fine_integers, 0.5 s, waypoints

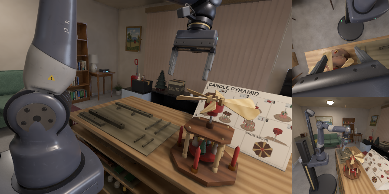R 365 -214 1235, -31 -2 -95, -8 100 0, 90. Base. Camera -52 -377 1287, 77 57 -30, 61 -79 7
36470,-21386,123468,1142,-28242,141,9040,0,0,0

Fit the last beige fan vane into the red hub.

31598,-17954,124623,1121,-28217,89,9040,14,21,1
